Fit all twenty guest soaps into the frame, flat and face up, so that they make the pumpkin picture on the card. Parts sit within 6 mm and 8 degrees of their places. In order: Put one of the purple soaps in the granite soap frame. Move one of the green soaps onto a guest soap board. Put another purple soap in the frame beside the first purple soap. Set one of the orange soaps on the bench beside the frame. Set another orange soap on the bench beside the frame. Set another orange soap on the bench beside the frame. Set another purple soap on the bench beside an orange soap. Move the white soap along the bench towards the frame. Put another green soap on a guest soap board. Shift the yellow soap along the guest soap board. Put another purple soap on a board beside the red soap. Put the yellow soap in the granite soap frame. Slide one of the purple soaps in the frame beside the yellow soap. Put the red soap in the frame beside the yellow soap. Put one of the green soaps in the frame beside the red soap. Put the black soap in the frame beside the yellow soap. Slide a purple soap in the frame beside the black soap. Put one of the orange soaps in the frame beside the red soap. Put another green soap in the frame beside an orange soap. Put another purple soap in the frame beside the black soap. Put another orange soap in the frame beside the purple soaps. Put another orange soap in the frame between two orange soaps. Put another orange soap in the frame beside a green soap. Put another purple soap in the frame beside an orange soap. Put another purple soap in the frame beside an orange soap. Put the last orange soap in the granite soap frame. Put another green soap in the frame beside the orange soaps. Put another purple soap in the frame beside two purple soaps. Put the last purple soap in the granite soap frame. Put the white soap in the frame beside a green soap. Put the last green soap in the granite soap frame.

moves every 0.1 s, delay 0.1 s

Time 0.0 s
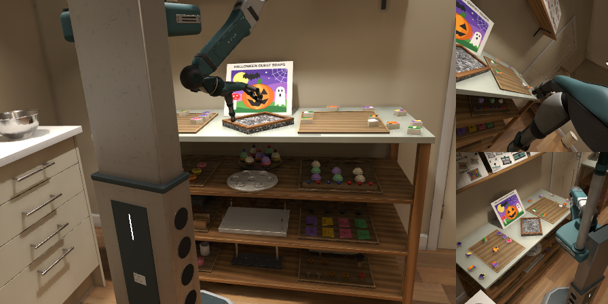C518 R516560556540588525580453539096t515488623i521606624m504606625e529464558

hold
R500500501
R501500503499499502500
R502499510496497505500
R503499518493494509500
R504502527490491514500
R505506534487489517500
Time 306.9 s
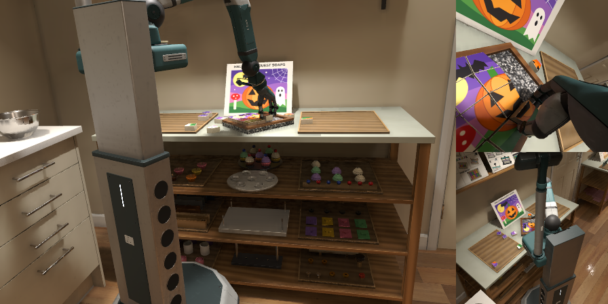C518 R542586643494599488577512562037t515520624i521573625m504572625e504446614

R498501500499500501500
R500502500497500504500
R503504502493500509500
R505505504491500513500t499506499i500496499m500498499
R504504503493500509500t500502500i500499500m500499500
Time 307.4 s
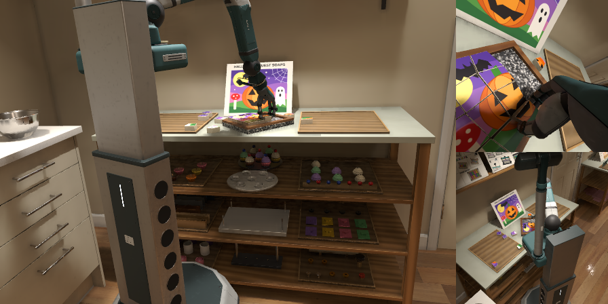C518 R541587644490598485577517562037t515520624i521573625m504572625e504447615

R502502500t500499500i500501500m500501500
R500501499t500497500i500503500m500503500
R500500500500500500500t500495500i500505500m500505500
Rt500494500i500507500m500507500
R500500500i500505500
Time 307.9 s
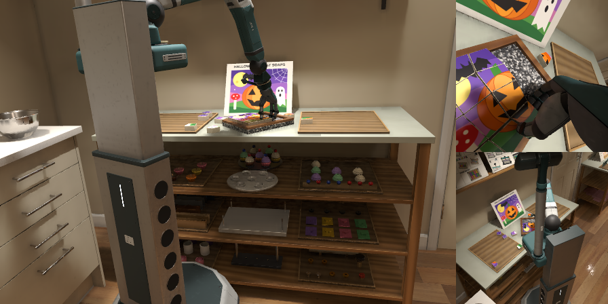C518 R542589644479595478574530560044t515517624i521576625m504575625e504449615

Rt500498500
hold
R500499500
R500493500
R500486500
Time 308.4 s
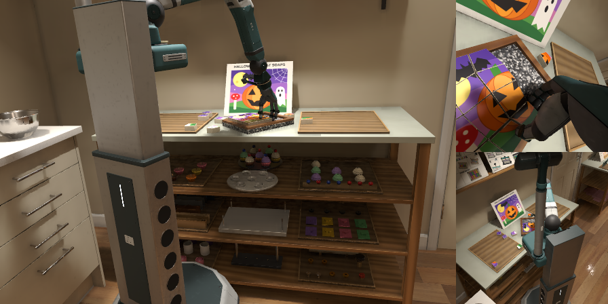C518 R542589644479595478574530560053t515513624i521580625m504581625e504449615

R498483501
R494484505501500500500t500499500i500501500m500501500
R482490515503501500500
R470496527505501499500
R457500539507501499500
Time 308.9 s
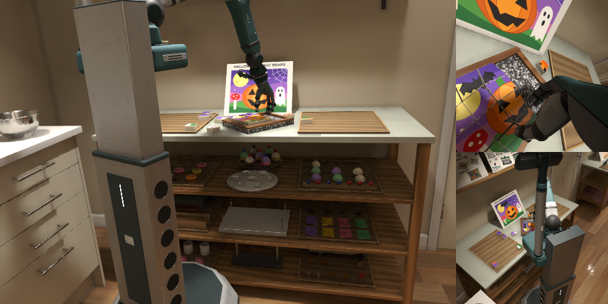C518 R537581649480596481575528561054t515512624i521581625m504581625e501442616

R448501547509501500500
R445500550510501501500
R445499551511501502500
R444500551511501503500
R444501552511501504500
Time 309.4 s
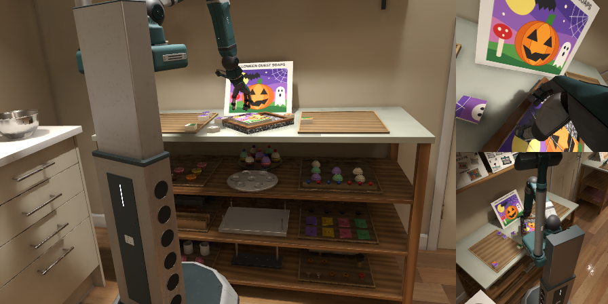C518 R510581675479598499575517563054t515512624i521581625m504582625e486441631

R445502553511501505500
R446504553511501505500
R450505547510501506500
R457506538509501506500
R471505525506501504500
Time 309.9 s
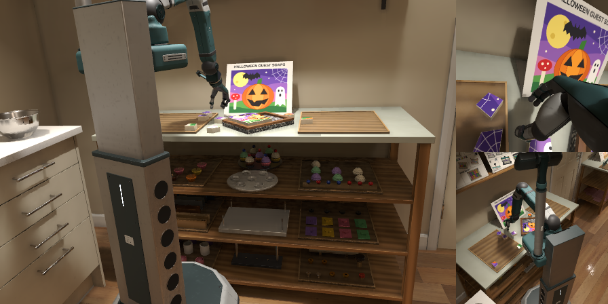C518 R483583703470594517575512565054t515512624i521581625m504582625e469447644

R484504514
R493502506502500501500
hold
hold
hold
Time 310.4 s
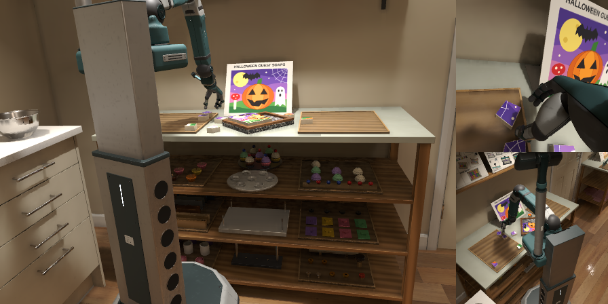C518 R477584708468592522575511565054t515512624i521581625m504582625e464451647

R496501504500499500500
R490502509500498500500
R485507515500496500500
R483513518500496500500
R488519512500497500500
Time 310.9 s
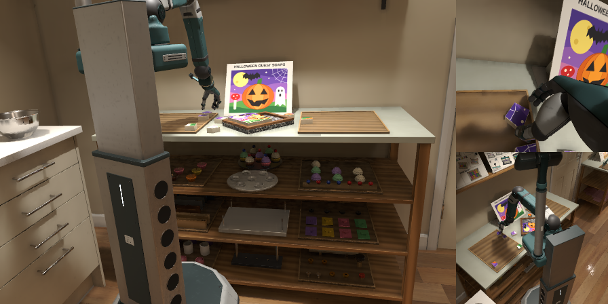C518 R472586713467592520572511568054t515512624i521581625m504582625e462453649

R496520505t500505500i500495500m500495500
R500514501
R500506500500500500500t500505500i500495500m500495500
Rt500504500i500496500m500495500
Rt500504500i500496500m500495500
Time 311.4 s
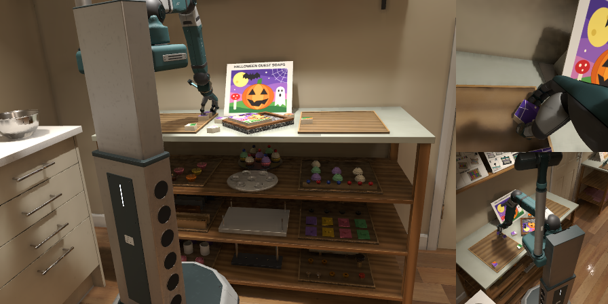C518 R470593716467592519571511569045t515516624i521577625m504577625e460461651

Rt500504500i500496500m500495500
Rt500499500i500496500m500500499
Rt500501500i500501500m500499500
Rt500506499i500499500m500498499
Rt501510498i500497499m500496499
Ri500495499m500497499
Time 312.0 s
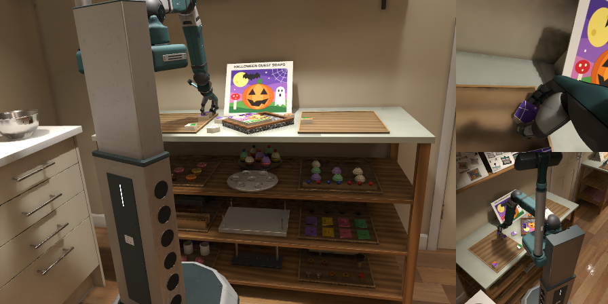C518 R470593716467592519571511569041t515517625i521573625m504573625e460461651

Rt500508499m500496499
R500496500
R500491500
R500487499
R502487498500502502500
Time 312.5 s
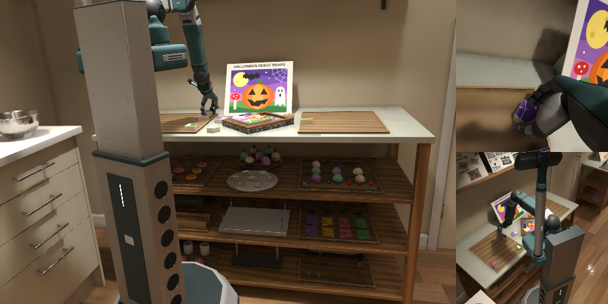C518 R470592716467592519571511569039t515519624i521573625m504573625e460460651

R508492495499509505500
R516498492498516510500
R525501486497525515500
R531502480496533518500
R535501477495538520500
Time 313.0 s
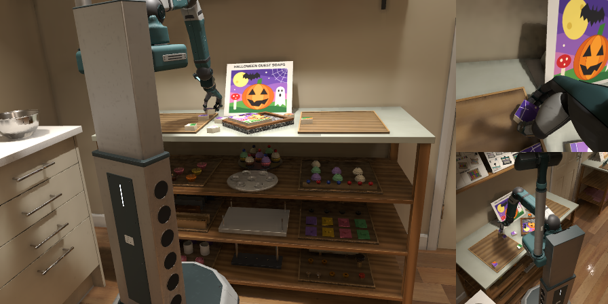C518 R476588712459587526583524550039t515519624i521573625m504573625e464456649

R536501477495539519500
R536500478496540518500
R535499478496540517500
R531499481496535514500
R525500485496529511500
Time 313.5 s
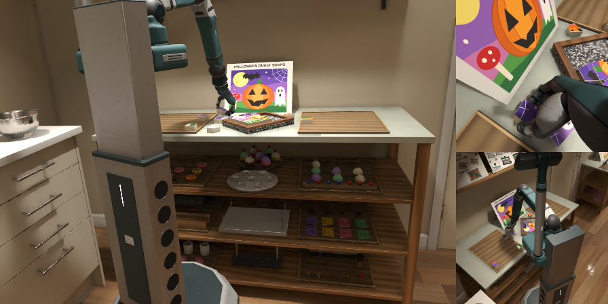C518 R494588701459575553581556483038t515519624i521573625m504573625e474453643

R517501490498519507500
R509501495499509503500
R504500498
hold
hold
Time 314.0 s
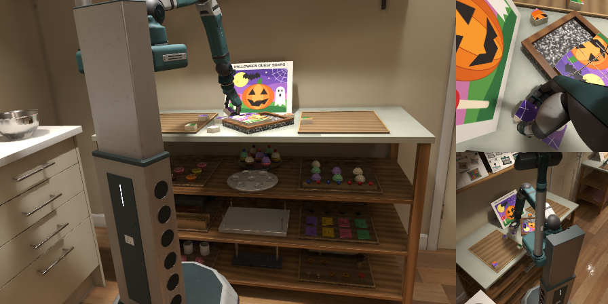C518 R502588696469572562565564458038t515519624i521573625m504573625e478453641

hold
R500502500
R500504500
R500507500
R501510501t500505499i500496499m500497499
R501508501t500502500i500499500m500499500
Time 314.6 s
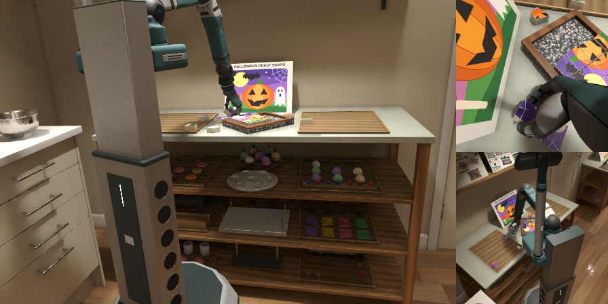C518 R502590696469572561565564458038t515519624i521573625m504573625e479455642

R500505500t500499500i500501500m500501500
Rt500497500i500504500m500504500
Rt500495500i500505500m500505500
Rt500491500i500509500m500509500
Rt500494500m500509500
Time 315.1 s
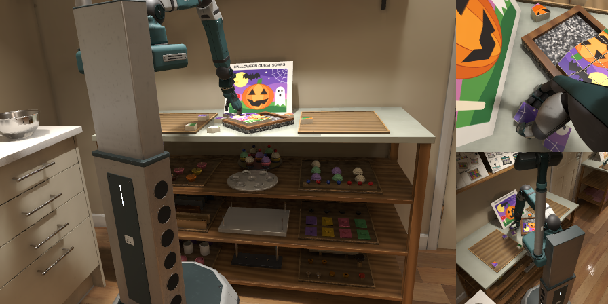C518 R502593697469572561565564458045t515516624i521576625m504577625e479457642

Rm500509500
R500498500m500508500
R500493500m500508500
R500488500
R500483500500499500500m500499500
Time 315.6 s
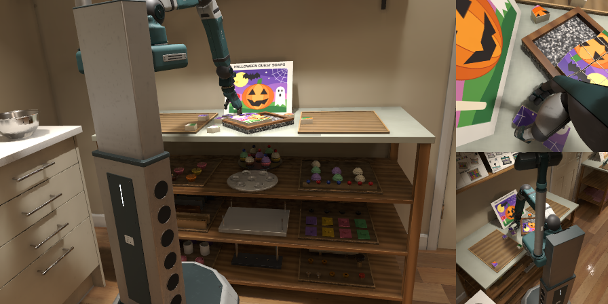C518 R502591697469572561565564458059t515510624i521583625m504586625e479456642

R500483499500494498500t500502500i500499500m500496500
R502491499499484494500m500495500
R505497499499474490500t500502500i500498500m500500501
R507499500499465486500t500506500i500495500m500499500
R507498500498459483500t500500501i500499500m500498500
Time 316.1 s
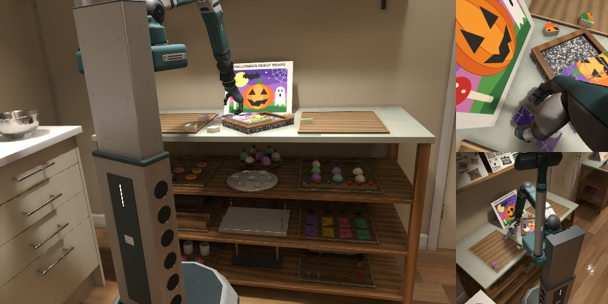C518 R503585696462576553578557474056t515512624i521582625m504584625e479450640

R507497499497456481500t500499500i500501500
R506498499496456480500
R505499499495456479500
R503500499495458479500
R502501499495463481500
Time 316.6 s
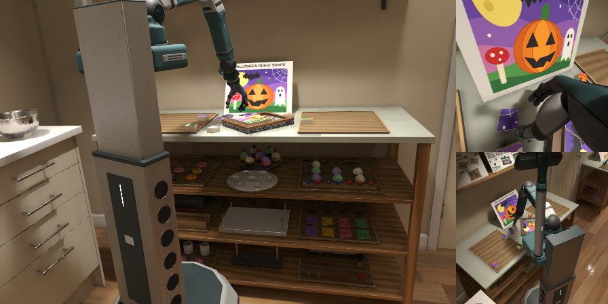C518 R507585694464592513586527543055t515512624i521581625m504582625e481450638

R501502499496470484500
R500502500498481490500
R500502500499491495500
hold
hold
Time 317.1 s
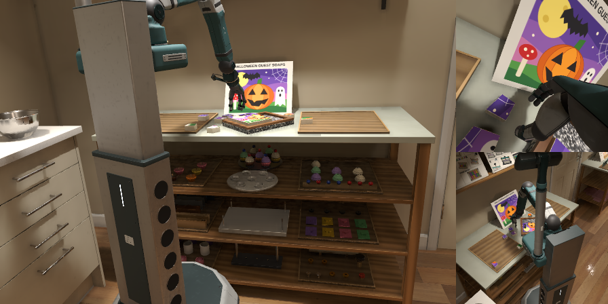C518 R509586693486599495563512577055t515512624i521582625m504582625e481451639

R496500502500499500500
R490501505
R482503510501498501500
R477506514501498501500
R480511513501498501500
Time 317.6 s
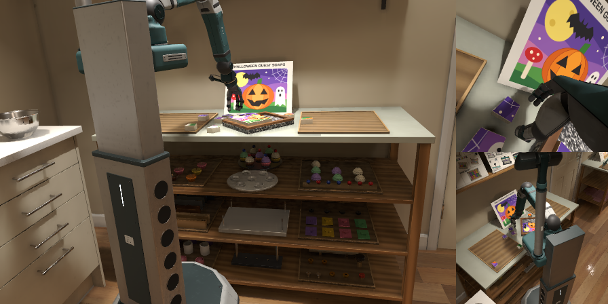C518 R504586695486599495561512579055t515512624i521582625m504582625e478451641

R487516509
R493517504
R498515501t500505500i500495500m500495500
R500510500
R500505500500500500500t500505500i500495500m500495500
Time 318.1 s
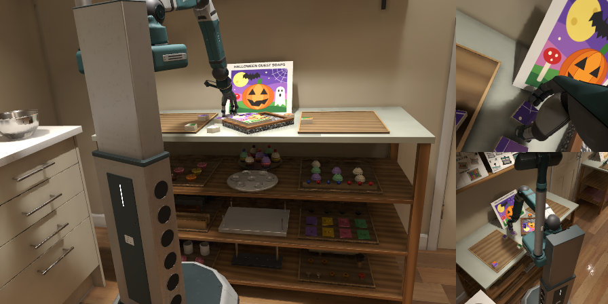C518 R498594699485599496559512580053t515513624i521581625m504581625e476458644

Rt500504500i500495500m500495500
Rt500504500m500495500
R500500500t500504500i500496500m500495500
Rt500501500i500499500m499500500
Rt500506499i500498499m500499499
Rt501508498i500496499
Rt501508499
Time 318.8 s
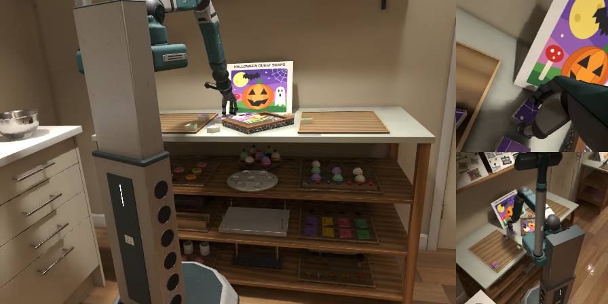C518 R498595700485599496559512580041t515518625i521574625m504574625e476460644

Ri500495500m500496500
R500499500
R500493500t500507499
R501484500m500497499
R503472499
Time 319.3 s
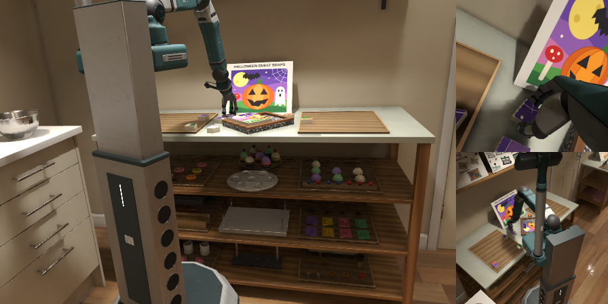C518 R498594700485599496559512580040t515519624i521574625m504574626e476459644

R507464496500501500500
R519471489500504500500
R533484481500506499500
R549494472499509499500
R560498466499511499500
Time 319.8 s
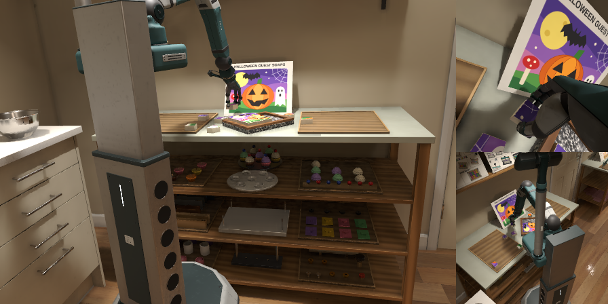C518 R507581695486599497563511577040t515519624i521574625m504574625e479446638

R559500467500511499500
R552501472500509499500
R535501481499506499500
R519500489
R508500495500501499500
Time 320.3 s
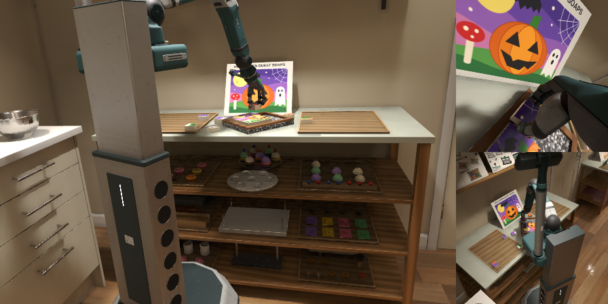C518 R532580680487599499575511565040t515519624i521574625m504574625e492448629

R503500498
hold
hold
R500502499
R500504499
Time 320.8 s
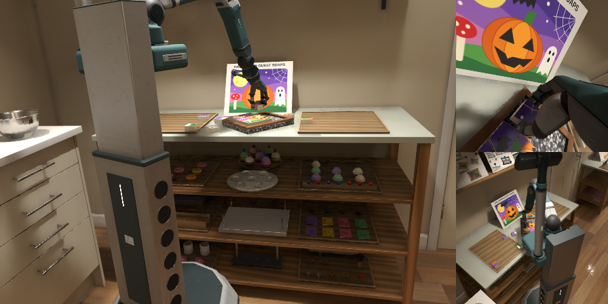C518 R535580679487599499576511564040t515519624i521574625m504574625e493448628

R500509499
R500513499
R499513500
R499510500
R499506500
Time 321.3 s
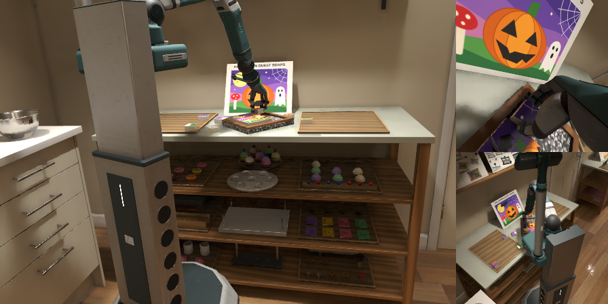C518 R535585678487599498576511564040t515519624i521574625m504574625e494452629

R499503500
R498501500
R497502500
R498502500499501501500
R499503501497501503500
